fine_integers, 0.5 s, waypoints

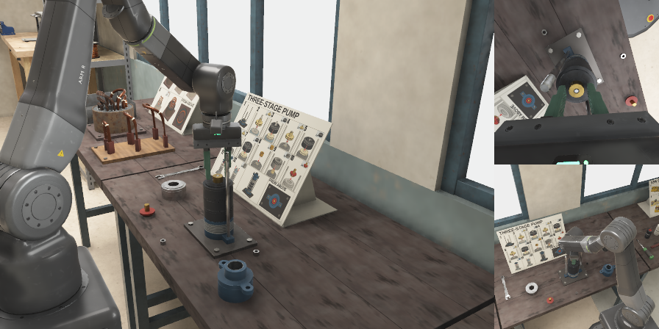R 493 155 174, 0 0 -100, -93 37 0, 34. Base. Camera 32 -769 606, 47 80 -37, 86 -51 0
49335,15462,17390,17609,-25977,5,3441,0,0,0

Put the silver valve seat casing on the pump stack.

49332,15742,25593,17660,-26009,-20,3441,-3,18,4
